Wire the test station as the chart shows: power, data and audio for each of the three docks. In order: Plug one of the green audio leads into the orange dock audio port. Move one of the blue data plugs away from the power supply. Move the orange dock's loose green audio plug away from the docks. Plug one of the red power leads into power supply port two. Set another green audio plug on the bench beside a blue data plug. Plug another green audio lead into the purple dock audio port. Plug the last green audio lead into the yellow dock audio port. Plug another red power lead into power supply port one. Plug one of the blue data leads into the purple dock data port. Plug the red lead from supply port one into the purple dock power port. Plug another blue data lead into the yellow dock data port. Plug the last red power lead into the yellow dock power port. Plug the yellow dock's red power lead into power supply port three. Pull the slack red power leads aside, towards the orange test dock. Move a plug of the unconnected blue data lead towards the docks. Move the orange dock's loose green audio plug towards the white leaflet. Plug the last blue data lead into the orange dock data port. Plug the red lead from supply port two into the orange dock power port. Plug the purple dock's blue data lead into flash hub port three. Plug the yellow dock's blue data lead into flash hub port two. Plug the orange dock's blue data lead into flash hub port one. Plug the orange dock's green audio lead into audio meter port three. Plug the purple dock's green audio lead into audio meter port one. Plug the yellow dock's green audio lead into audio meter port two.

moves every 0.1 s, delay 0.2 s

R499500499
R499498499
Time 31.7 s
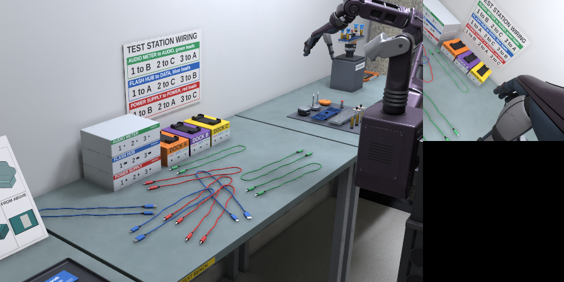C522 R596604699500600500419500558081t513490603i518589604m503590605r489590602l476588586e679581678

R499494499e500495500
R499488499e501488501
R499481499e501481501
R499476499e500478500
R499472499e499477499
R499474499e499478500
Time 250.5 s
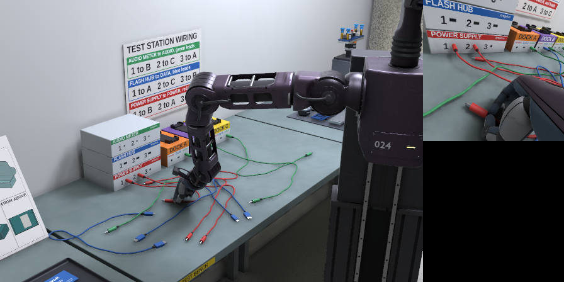C522 R477703622455589495491501600000t515528591i516542591m506537555r492535548l482535544e501602579

Rt500495500i499508501m499500504r500500504l500499503
Rt500499499
Rl500500501
Ri500499500
hold
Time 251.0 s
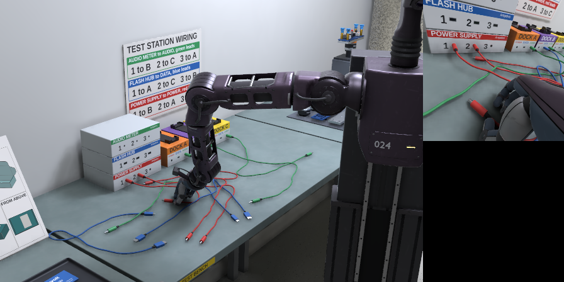C522 R477703622455589495491501600011t514523590i514557592m505537562r492534555l482533549e501602579

hold
hold
hold
hold
R501495499
R502490499
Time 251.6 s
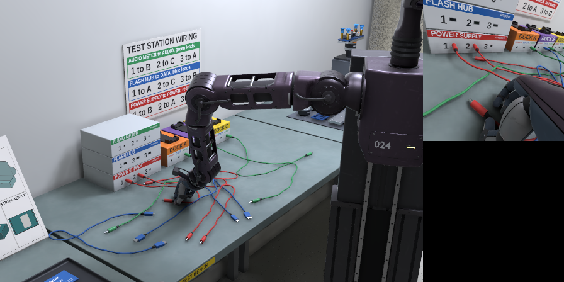C522 R477703622455589495491501600011t514523590i514556592m505537562r492534555l482533550e501602579

R505485498
R508481497501500500500
R510483497
R509488497
R505495498
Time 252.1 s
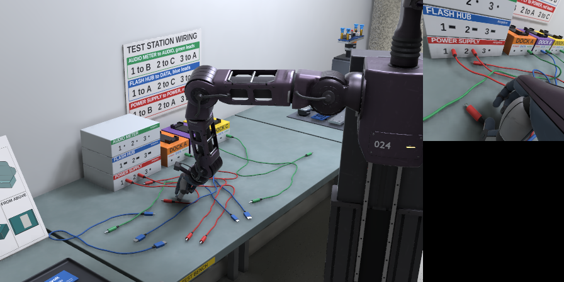C522 R478698621455589495491500600011t514523590i514556592m505537562r492534555l482533550e501597580

R502498499
hold
hold
hold
R501500498500502500500
R500500497500505500500
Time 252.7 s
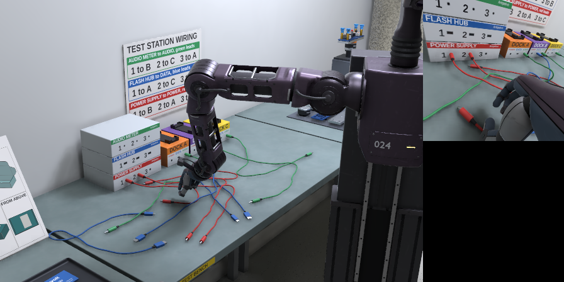C522 R480694621455589496491500600011t514523590i514556592m505537562r492534555l482533550e501594580

R498500494500510500500t500503500i500497499
R496500493500514500500t500500501i500499500
R496501492500515500500t500503500i500497499
R497501492500515500500t500499500i500500501
R498501493500512500500t500502499i500497499
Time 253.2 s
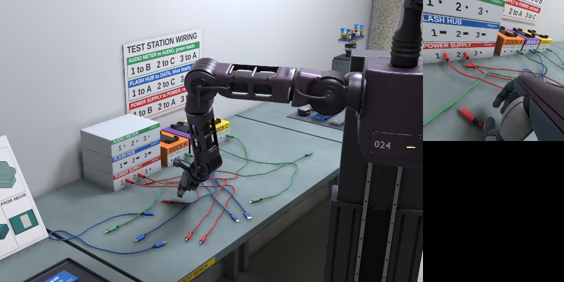C522 R479695620454589502504500600009t514524590i515555591m505537562r492534555l482533550e501593579

R499500495500508500500t500499500i500500501
hold
Ri500501500
hold
hold
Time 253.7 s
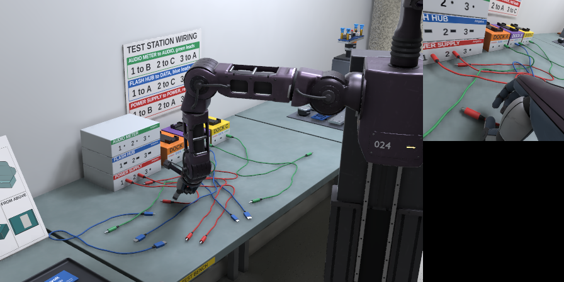C522 R478695617456589510521500598008t514525590i515554592m505537562r492534555l482533550e500592579

hold
hold
hold
R501499500
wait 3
R499503501
R497506502500499500500
R494510503
R493513504500499500500
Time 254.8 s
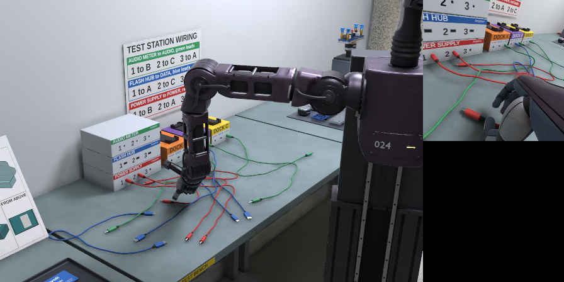C522 R478696618456589510521500598009t514524590i515555591m505537562r492534555l482533550e500593579

R495514503
R498512500500499500500
R500509499
R501506499
hold
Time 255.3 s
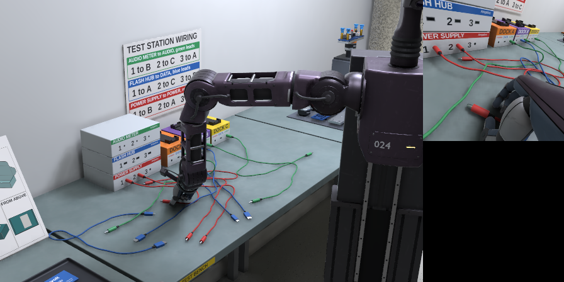C522 R475702619456589509519500598009t514524590i515555591m505537562r492534555l482533550e500600578

hold
Rt500501501
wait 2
Rt500504500i500496500
hold
R500500500i500495500
Rt499503500i500495500
hold
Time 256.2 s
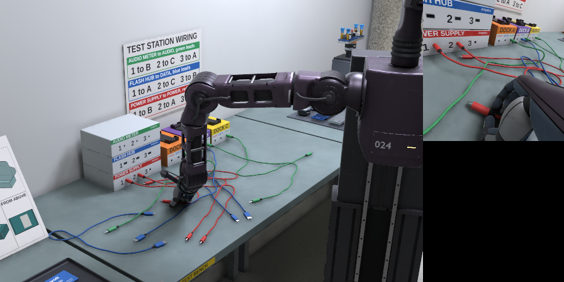C522 R475703619456589509519500598006t515526590i515552591m505537562r492534555l482533550e501601578

Rt499497500i500495500
R501500499i501495500
Ri501495500
Ri500497500
Rt500503499i500498498
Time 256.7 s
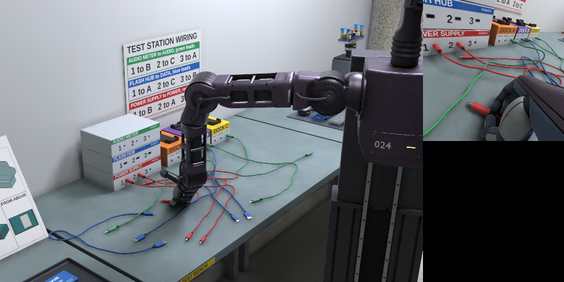C522 R475703620456589509519500598003t515526590i515547592m505537562r492534555l482533550e501601578

Rt501506498i501496497m500500497r500500498l500500498
Rl501500498
Rt500503500i500497499r500500497
Rt500502500i500498499m500500497l500500498
Rr500500498l500500498
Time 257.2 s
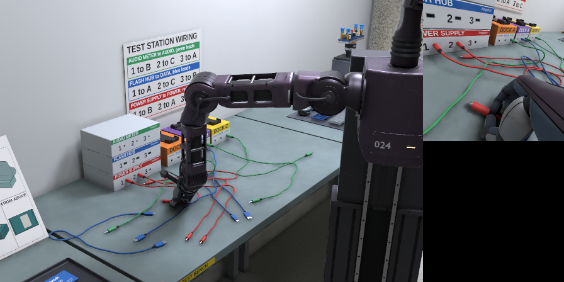C522 R475703619456589509519500598001t515527590i516544591m505537560r492534554l482533549e501601578

R501501499r500501498
Rl500501499
R501500499
hold
Rt500503499i501497498
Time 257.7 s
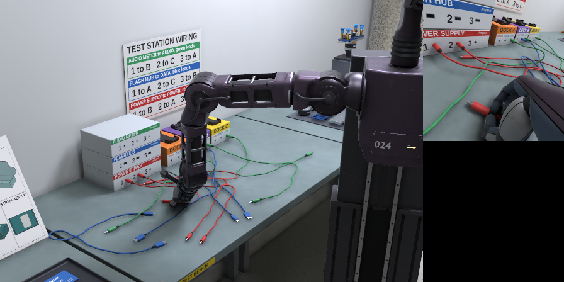C522 R475703619456589509519500598001t515527590i516544591m505537557r492534551l482533546e501601578

Ri501496498m500500499r500501499l500500499
Rt500504499m500500498r500501498
Rt500503499i500496498
Rt500505498i500495496l500501499
R501498500t500508496i501492494
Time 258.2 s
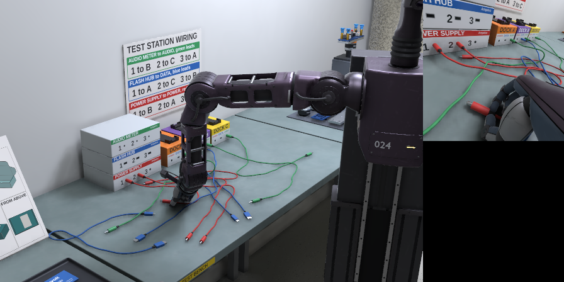C522 R475703619456589509519500598001t515527590i517545592m505537555r492535549l482534545e501601578

R501495500t501510496i502491494m500501499r500500499l500501499
R500487500t501508497i502493497m500501498l500500499
R501480499t500505499i500496499r500501498
R501474499t500504499
R501471499
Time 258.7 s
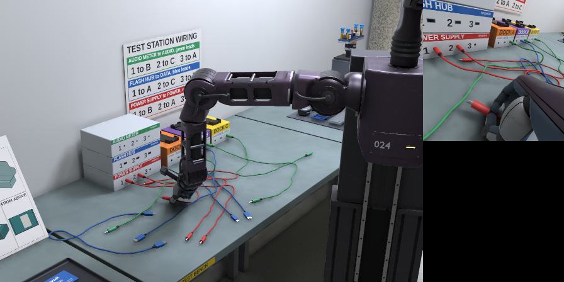C522 R475700619456589509519500598000t515529590i516543590m505538553r492536548l481535544e500599578

R501475499t501505498
R501482499r500500501
hold
R501497500
hold
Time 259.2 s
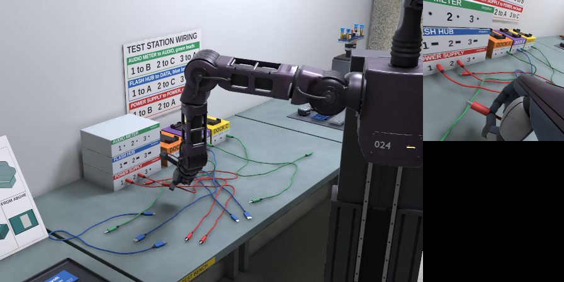C522 R475689619456589509519500598000t514529590i516543591m505538553r492536547l481535543e501587579

hold
R501499499
B498498496
B494494485
B488488470
B482482455
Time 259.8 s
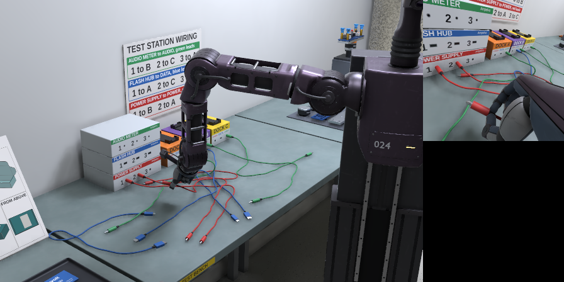C522 R475688621456589509520500598000t514529590i516543591m505538553r492536548l481535543e501586580

B476478443
B472475434
B471474431
B471474431
B473476436
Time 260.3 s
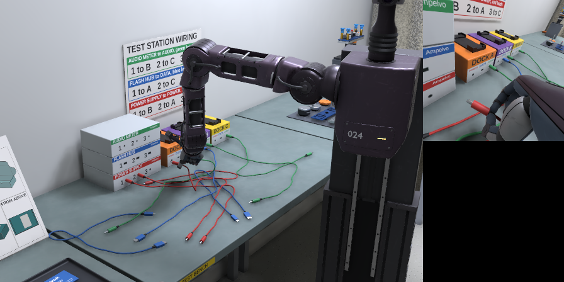C522 R482689663459589518539500592000t515529590i516543591m505538553r492536548l481535543e499587613

B477479444
B482483455
B488488469
B494495486
hold
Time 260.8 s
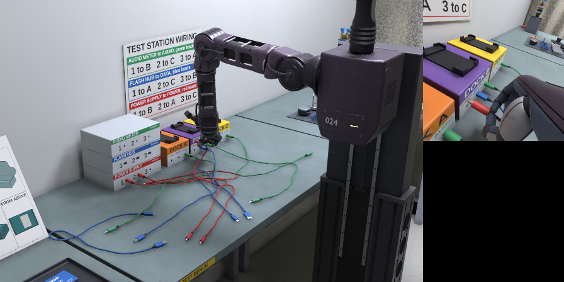C522 R499689706463589526558500582000t515529590i516543591m505538553r492536548l481535543e505586655

hold
hold
hold
R500500501
hold
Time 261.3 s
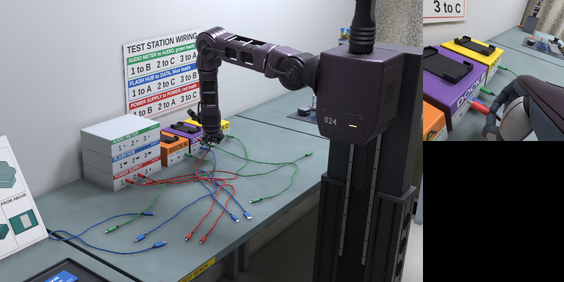C522 R500688707463589526559500581000t515529590i516543591m505538553r492536548l481535543e507586660

hold
hold
hold
R504499496499501500500
R508498491498503499500
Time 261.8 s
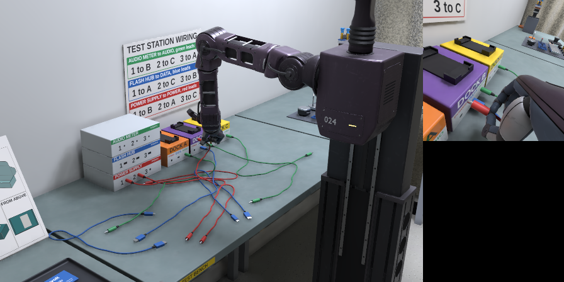C522 R500688708463589526559500581000t515529590i516543591m505538553r492536548l481535543e507586660

R513498487497505498500
R515500485497506498500
R513504487497506498500
R509509490497505498500
R503515496497504498500
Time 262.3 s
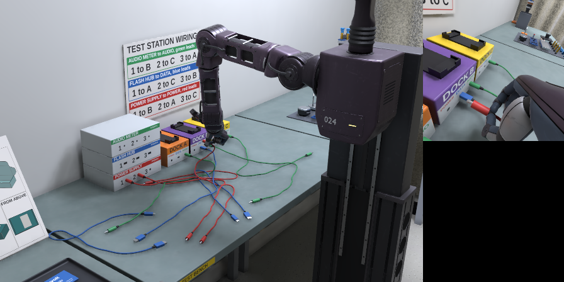C522 R505688703467591525565502576000t515529590i516543591m505538553r492536548l481535543e507584660

R496519502
R492518505
R492516505
R494511504
R497506502
